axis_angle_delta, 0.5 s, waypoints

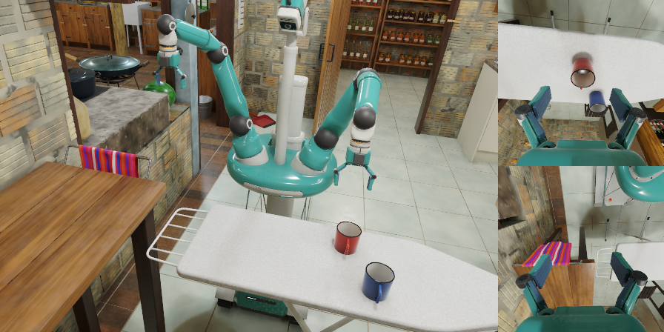R 284 -433 1266, 0 0 -100, 0 100 0, 96. L 504 307 1080, 22 1 -98, -5 100 0, 96. Camera 1598 198 1737, -85 -19 -50, -24 97 5

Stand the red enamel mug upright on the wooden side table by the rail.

right position: 0.0 0.0 0.0
left position: 4.1 0.9 -7.3; rotation: 0.03 -0.97 0.23 7.8
